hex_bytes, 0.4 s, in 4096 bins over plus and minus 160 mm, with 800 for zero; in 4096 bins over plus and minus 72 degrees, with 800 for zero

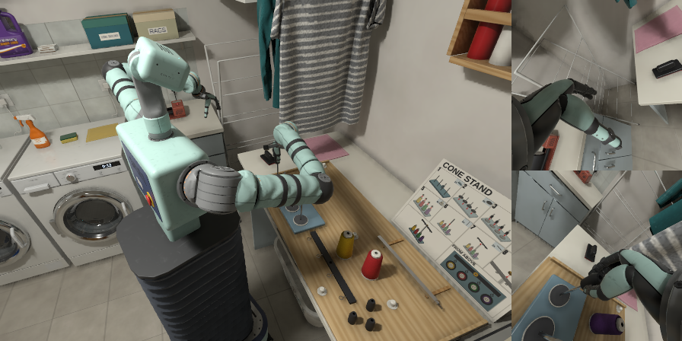R 55 681 982, 0 100 0, -14 0 99, 15, tips 13 25 105, 21 53 105, 6 52 105. L -244 571 1248, 0 100 0, -54 0 -84, 81, tips 13 10 103, 18 -89 104, 3 -90 105. Base. Camera 861, -3 60 80, 100 6 0

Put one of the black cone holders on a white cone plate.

7F08179C48008D5800FE9800800800800800800800800800800800800800800800000800800800800800800800800800800800800
